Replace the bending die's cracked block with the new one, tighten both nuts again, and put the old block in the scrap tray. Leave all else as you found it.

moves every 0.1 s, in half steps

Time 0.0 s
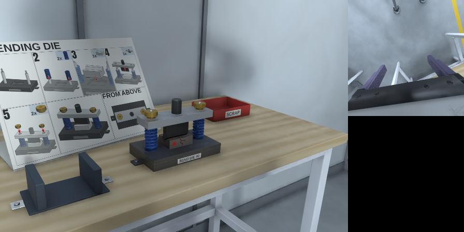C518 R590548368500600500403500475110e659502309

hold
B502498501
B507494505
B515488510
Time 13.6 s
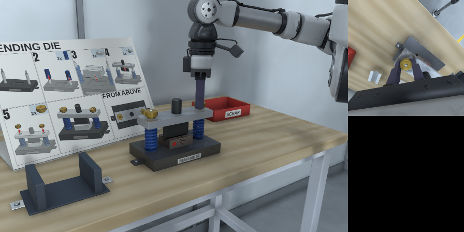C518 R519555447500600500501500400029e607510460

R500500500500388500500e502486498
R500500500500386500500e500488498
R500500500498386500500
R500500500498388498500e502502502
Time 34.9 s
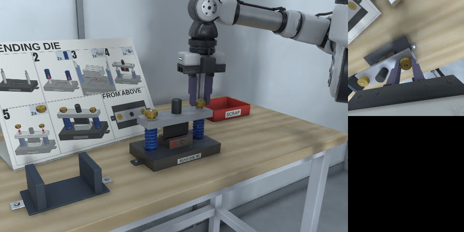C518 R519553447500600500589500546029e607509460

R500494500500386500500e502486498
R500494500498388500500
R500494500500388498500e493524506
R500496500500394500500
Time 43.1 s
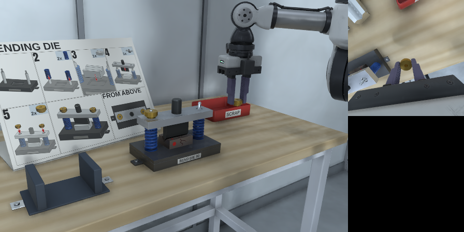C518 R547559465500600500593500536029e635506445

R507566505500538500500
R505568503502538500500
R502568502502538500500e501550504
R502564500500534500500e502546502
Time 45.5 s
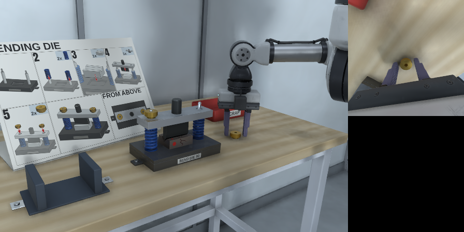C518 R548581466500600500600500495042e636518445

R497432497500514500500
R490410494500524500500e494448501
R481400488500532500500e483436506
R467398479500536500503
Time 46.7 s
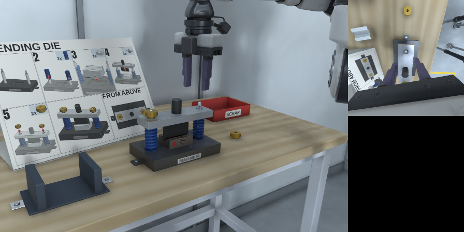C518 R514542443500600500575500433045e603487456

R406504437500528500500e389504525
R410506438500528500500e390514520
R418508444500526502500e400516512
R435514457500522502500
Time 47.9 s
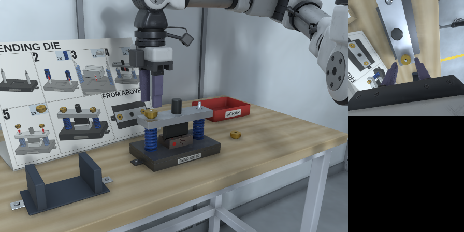C518 R490549426500600500554500416045e573491461

R500538502
R500532500
R500520500
hold
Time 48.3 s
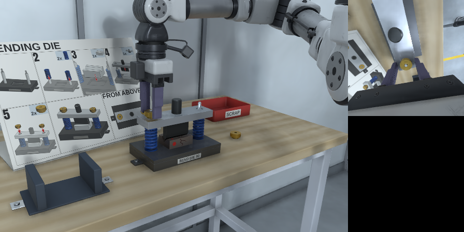C518 R490555426499600500554500416045e573495462

hold
R500500500500500500471
hold
hold
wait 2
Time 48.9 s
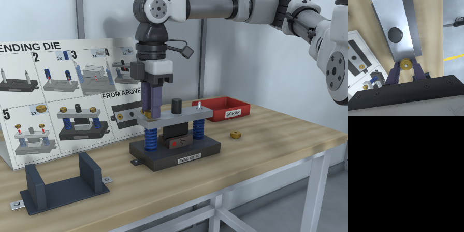C518 R490555426499600500554500416030e573495462

hold
R500500500500494500500e500494498
R500500500500456500500e498502500
R500500500500414500500
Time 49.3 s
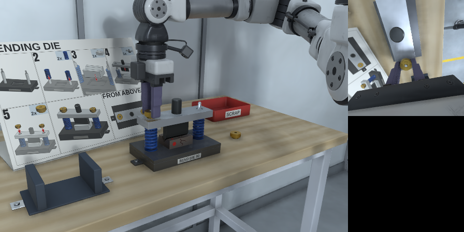C518 R490555426499600500564500423029e573495462

R500500500500394500500
R500500500500390500500e497530507
R500500500500390500500
R500500500500390500500e497524505
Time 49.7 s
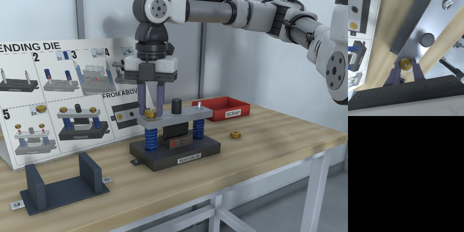C518 R490555426500600499600500491029e572502464

R500500500500390500500
R500500500500390500500e497520503
R500500500500390500500
R500500500500390500500
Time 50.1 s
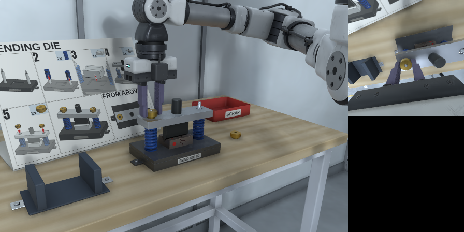C518 R489555426500600499576501565029e571507464

R500500500500390500500e497522503
R500500500500390500500
R500500500500390500500e496516501
R500500500500396500510
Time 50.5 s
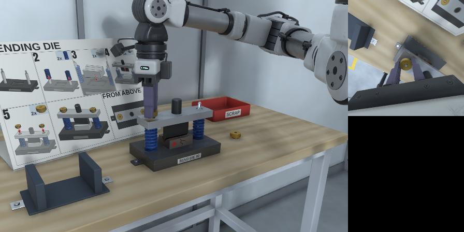C518 R489555426500600500505500600029e570511465

R502500500500434500509
hold
R500500500500496500500
R500500500500508500500
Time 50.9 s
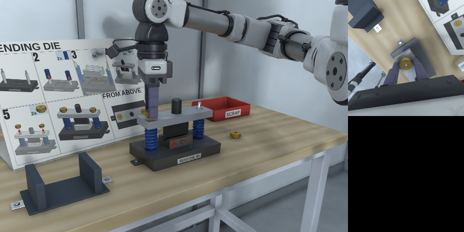C518 R490555426500600500476500597038e570513465

R500500500500546500500e506488501
R500500500500588500500
R500500500500608500500e506476499
R500500500500612500500
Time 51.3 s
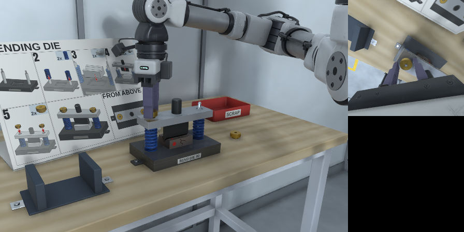C518 R490555426500600500518500598038e571510465

R500500500500614500500e503476497
R500500500500614500500
R500500500500614500500e505474497
R500500500500612500500
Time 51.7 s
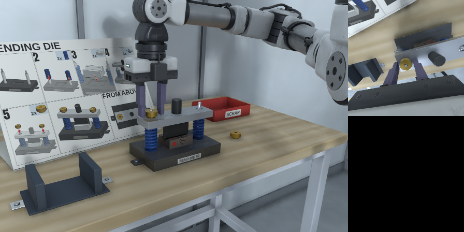C518 R490555426500600500590501544038e572505464

R500500500500612500500e503472495
R500500500500614500500
R500500500500614500500e505470495
R500498500500612500500
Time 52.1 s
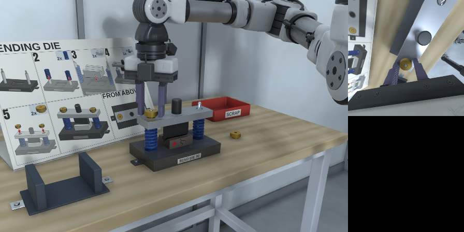C518 R490555426500600500593500464038e572499463

R500498500500612500500e505468493
R500500500500614500500
R500500500500614500500e504464491
R500500500500614500500
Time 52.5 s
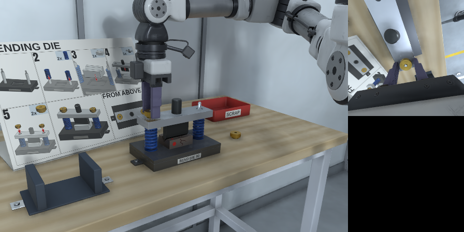C518 R490555426500600500536500407038e573493462

R500500500500612500500e503484495
R498500500500612502500e502500500
R498500500498614502500
R500500500498614500500e500504502
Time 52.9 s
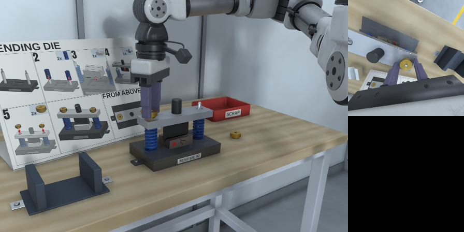C518 R489555426499600500456499410038e573490461

R502500500500612500500
R500500500500612500500e500494498
R500498500500614500500e500506502
R500500500498614500500
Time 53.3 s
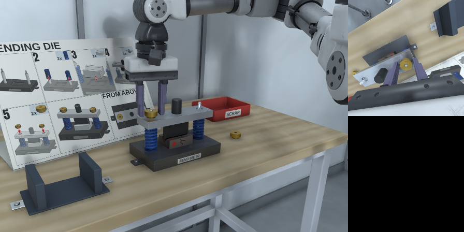C518 R490555426500600500404500472038e573490461

R500500500500612500500e500500500
R500500500500612500500e500500500
R500500500500614500500
R500500500500606500478
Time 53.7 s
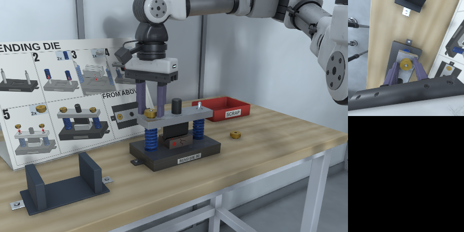C518 R490555426500600500414500551038e573490461

R500500500500568500500
hold
R500500500500504500500
hold
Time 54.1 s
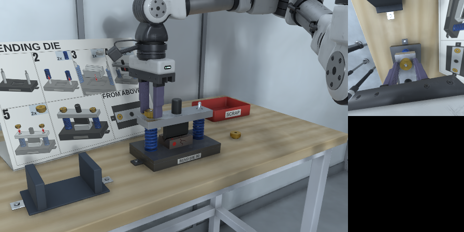C518 R490555426500600500434500575038e573487460

R500500500
hold
hold
hold
hold
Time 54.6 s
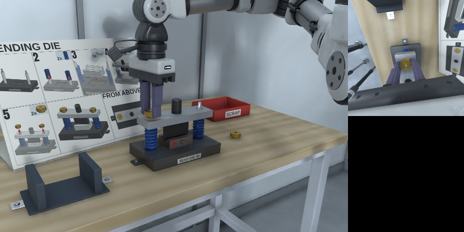C518 R490555426500600500433500575029e573487460

R500500500500454500500e501512504
R500500500500408500500
R500500500500390500500e501534512
R500500500500388500500
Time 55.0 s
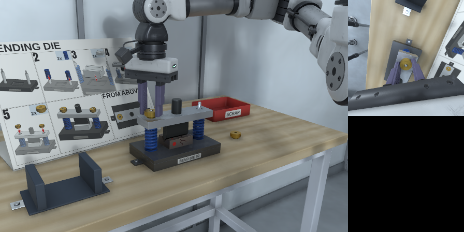C518 R490555426500600500405500531029e573492461

R500500500500386500500e498530509
R500500500500388500500
R500500500500388500500
R500500500500386500500e497530507
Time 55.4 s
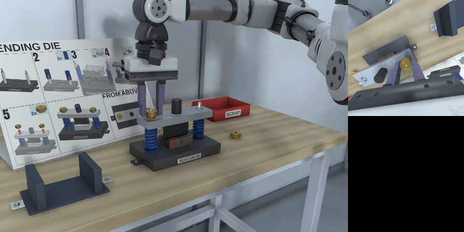C518 R490555426499600500412499452029e573499463

R500500500500386500500
R500500500500388500500e497526505
R500500500500388500500
R500500500500386500500e497522503
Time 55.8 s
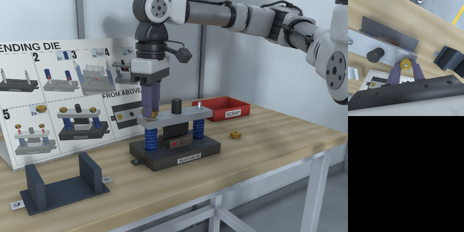C518 R489555426499600500476499403029e572505464

R500500500500386500500
R500500500500388500500
R500500500502388500500e497520503
R500500500502386500500
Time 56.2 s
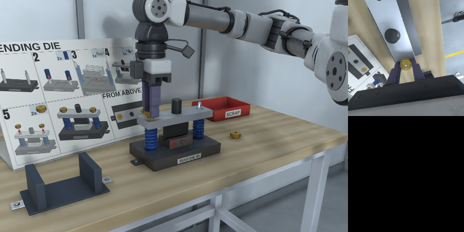C518 R489554426499600499555500417029e571510465

R500500500500386500500e496516501
R500500500500388500500e504484499
R500500500500388500500e508480500
R500500500500386500500
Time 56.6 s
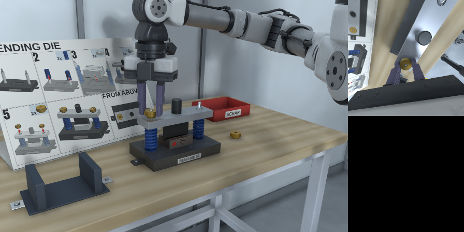C518 R490554426500600499599500484029e571509465

R500500500500386500500e498520502
R500500500500388500500e498508500
R500500500500388500500e504484499
R500500500500386500500e504484499
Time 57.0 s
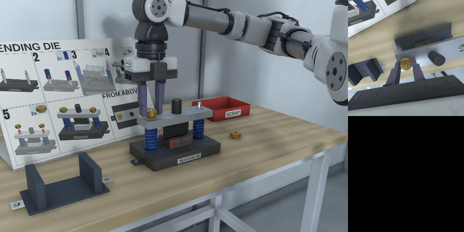C518 R490554426500600500579500562029e570510465

R500500500500386500500
R500500500500386500500e498520502
R500500500500388500500
R500500500500396500510e496518501
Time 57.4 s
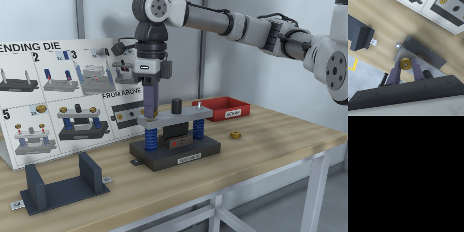C518 R490554426500600500508500600029e570513465

R500500500500432500509
hold
hold
R500500500500500500500
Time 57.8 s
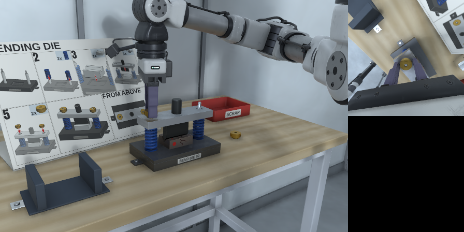C518 R490554426500600500478500598038e570514465

hold
R500500500500508500500
R500500500500546500500e502490500
R500500500500588500500
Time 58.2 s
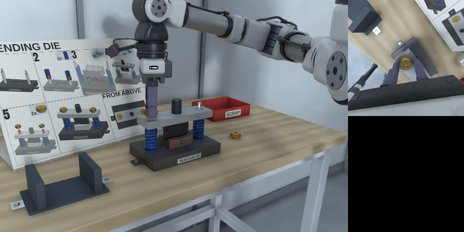C518 R490554426500600500491500600038e570514465

R500500500500608500500e504482499
R500500500500612500500e506476499
R500500500500614500500
R500500500500614500500e506478499
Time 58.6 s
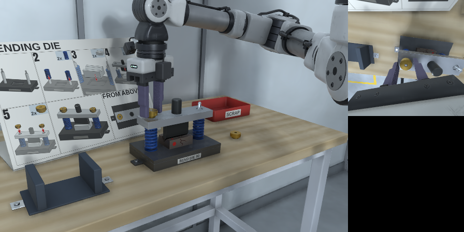C518 R490554426500600500566500575038e571510465

R500500500500614502500
R500500500500612500500e505474497
R500500500500612500500
R500498500500614500500e505474497
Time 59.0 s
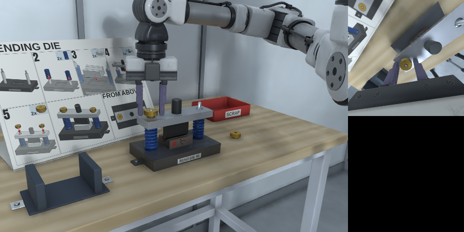C518 R490555426500600500600500503038e572504464

R500498500500614500500e503470495
R500500500500614500500
R500500500500612500500e505472495
R500500500498612500500e507468492
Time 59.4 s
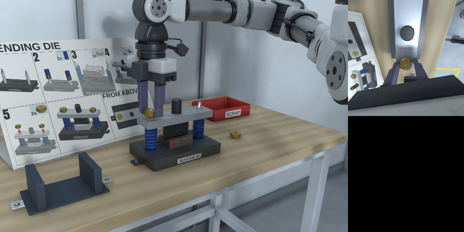C518 R490554426500600500570500428038e572499463

R500500502498614500500
R500500502500614500500e502468491
R500500500500612500500
R500500498500612500500
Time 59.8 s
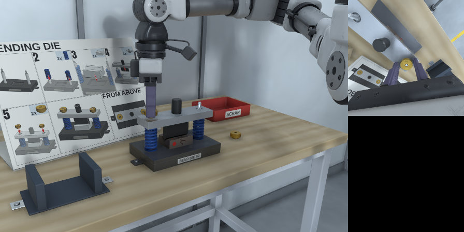C518 R490554426500600500494500400038e573492461

R500500500500614500500e502496500
R500498500500614500500
R500500500500612502500e502500500
R500500500500612502500e502500500
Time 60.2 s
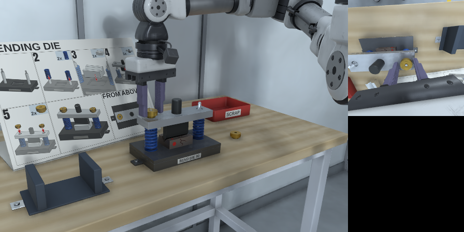C518 R490554426500600500422500437038e573490461

R500500500498612500500
R500500500498614500500e500504502
R500500500500614500500
R500500500500614500500
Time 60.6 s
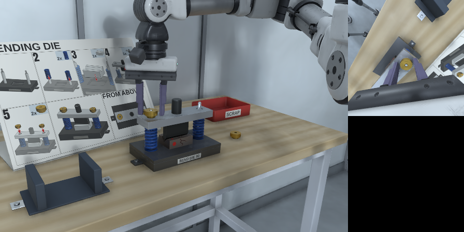C518 R490554426500600500401500514038e574490461

R500500500500612500500
R500500500500606500478
R500500500500568500500e500476490
R500498500500526500500
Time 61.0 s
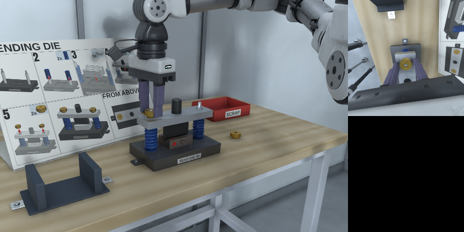C518 R490554426500600500434500575037e573485459

hold
hold
hold
hold
R500500500500454500500
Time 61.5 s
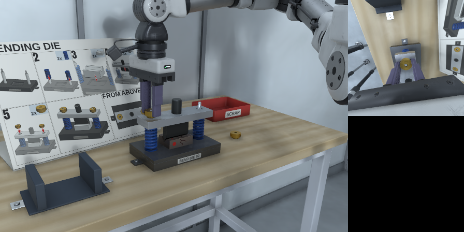C518 R490554426500600500433500574029e574484459

R500500500500408500500e501532512
R500500500500388500500
R500500500500388500500e499536513
R500500500500388500500
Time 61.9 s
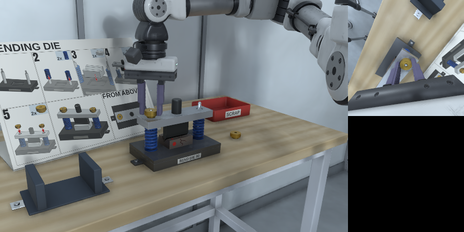C518 R490554426500600500400500503029e573492461

R500500500500386500500e498532509
R500500500500386500500
R500500500500388500500
R500500500500388500500e497528507
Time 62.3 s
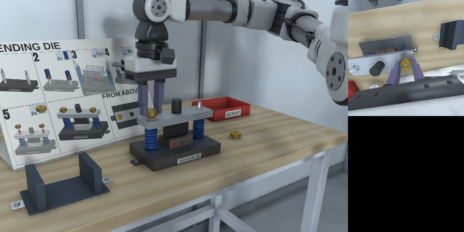C518 R489554426499600500430499428029e573499463

R500500500500386500500
R502500500500386500500e495524503
R502500500500388500500
R502500500500388500500
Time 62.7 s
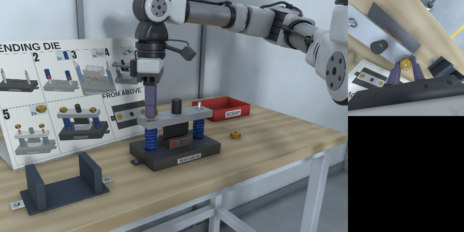C518 R489554426499600499505499400029e572505464

R502500500502386500500e492522502
R502500500502386500500
R502500500500386500500e496516501
R500500500500386500500
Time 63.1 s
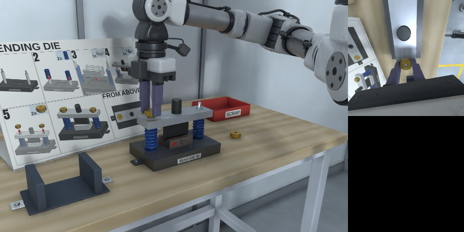C518 R489554426499600499577500437029e571510465

R500500500502388500500e496510501
R500500500502388500500e506484501
R500500500500386500500e504484499
R500500500500386500500
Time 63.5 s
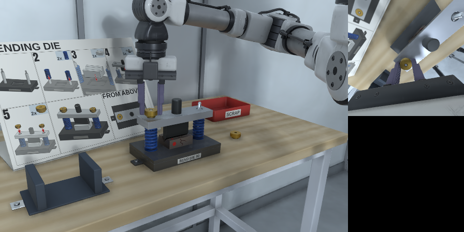C518 R490554426500600499599500514029e571509465

R500500500500386500500e494522501
R500500500500386500500e504496501
R500500500500388502500e506482499
R500500500500388500500e502492500
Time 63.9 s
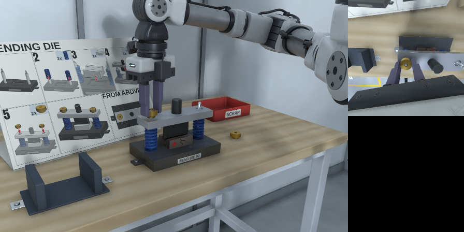C518 R490554426500600500557500582029e571509465

R500500500500386500500
R500500500500386500500e498522502
R500500500500394500510
R500500500500434500509
